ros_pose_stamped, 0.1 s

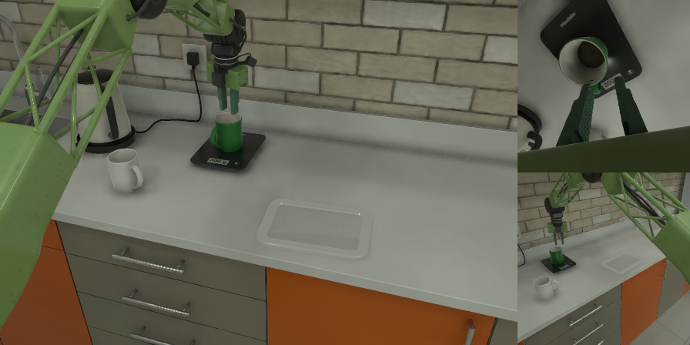R 1080 17 152, 6 3 -100, -34 -94 -5, 30. Base. Camera -75 -473 728, 80 28 -53, 32 -95 -2
pose: {position: {x: 1.0801, y: 0.0175, z: 0.1520}, orientation: {x: -0.984, y: 0.173, z: -0.027, w: 0.018}}
gripper: {position: 0.0304}
base: {forward: 0.0000, left: 0.0000, turn_left: 0.000}

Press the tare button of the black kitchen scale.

pose: {position: {x: 1.0610, y: 0.0050, z: 0.1457}, orientation: {x: -0.983, y: 0.173, z: -0.043, w: 0.030}}
gripper: {position: 0.0169}
